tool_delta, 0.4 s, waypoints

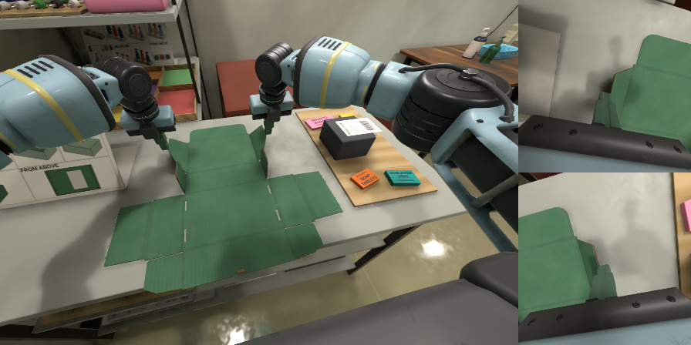R 29 358 502, -4 98 21, 97 -1 23, 0. L -279 360 430, -6 98 20, 97 2 23, 0. Base. Head -13 48. Camera 422, 0 75 67, 100 0 0

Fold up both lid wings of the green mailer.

R499444499501500500500 L499557498498500500501 B500500500
